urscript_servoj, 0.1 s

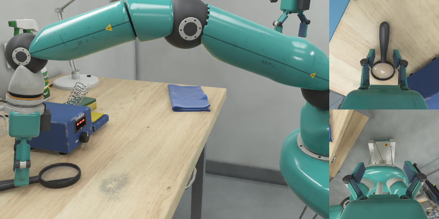R joints -33 20 99 -17 73 40, 407 -51 1087, 0 0 -100, 0 -100 0, 96. L joints 69 42 47 -11 63 -161, 259 797 912, 1 17 -98, 100 -8 0, 48. Torso joints 541. Camera -407 833 1270, 83 -44 -35, -47 -88 0
servoj([-0.5781, 0.3496, 1.7332, -0.3049, 1.2696, 0.7002]) # right
rq_move(0) # right
servoj([1.1959, 0.7320, 0.8151, -0.1943, 1.1043, -2.8082]) # left
rq_move(129) # left
set_torso([0.541])

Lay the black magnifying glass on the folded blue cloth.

servoj([1.1995, 0.7465, 0.8237, -0.1951, 1.0784, -2.8070]) # left
